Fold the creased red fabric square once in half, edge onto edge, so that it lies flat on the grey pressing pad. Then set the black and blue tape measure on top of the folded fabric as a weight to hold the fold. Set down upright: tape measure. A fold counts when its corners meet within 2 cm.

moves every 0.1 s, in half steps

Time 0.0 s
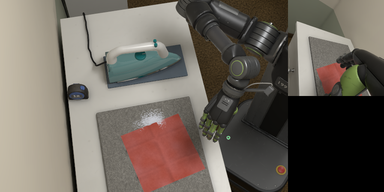C563 R552820386500600500443500418083t516498613i525600610m507602614r489602610l471598591e532787478

R501500499
R501494499
R501482499e500484500
R501464499e500466500
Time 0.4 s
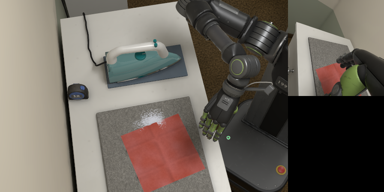C563 R551818386500600500443500418083t516498613i525600610m507602614r489602610l471598591e532786478

R503450500e500454500
R503444500e500450500
R503446500e500450500
R501450499e500450500
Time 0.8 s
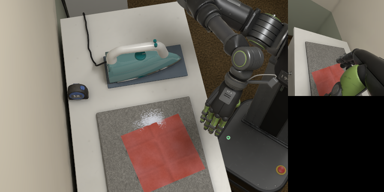C563 R552807386500600500443500418083t516498613i525600610m507602614r489602610l471598591e532776478

R501450499e500452500
R501450499e500452500
R504460499e499456501
R503476497e499470501
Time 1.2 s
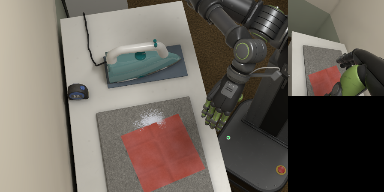C563 R552798386500600500443500418083t516498613i525600610m507602614r489602610l471598591e532766478

hold
hold
hold
hold
R503498500
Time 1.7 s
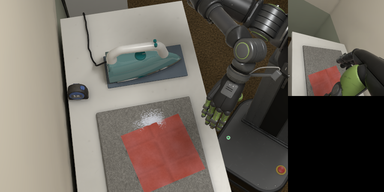C563 R551798386500600500443500418083t516498613i525600610m507602614r489602610l471598591e532765478

hold
Ri499500500m500494500r500499500
Ri496500500m499475496r499482503l500494503
Ri494500499m499454479r499455493l501471505
Rm500455464r499446470l503450490
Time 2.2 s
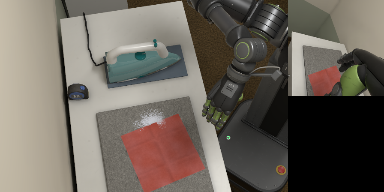C563 R552798386500600500443500418075t516498613i522600610m506578610r488584613l471590595e532765478

Ri495500499m500473464r500463454l503453469
Ri498502499m500490477l502474464
Ri498503499m501498491r501500479l501494476
Rm500499495r500500493l500501490
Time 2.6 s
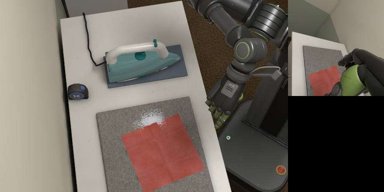C563 R552798386500600500443500418059t516498613i518597610m506550576r488546569l474544565e532765478

R499502499t500503500i499496501m500500496r500500496l501500496
R489516499501506499500t500508500i499490503
R476532500501512499500t500512500
R459552499503518497500t500511500i500490502
